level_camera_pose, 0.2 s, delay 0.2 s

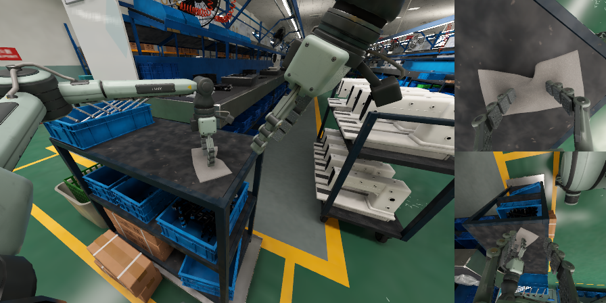R 85 129 271, -29 91 29, -70 0 -71, 61. L -70 303 466, 0 100 0, 34 0 -94, 83. Camera 1175, 0 51 86, 100 0 0
R521532318471591529430500429061 L483576366500600500534500406083

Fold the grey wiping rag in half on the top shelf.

R521533318470591529430500429061 L483575366500600500534500406083
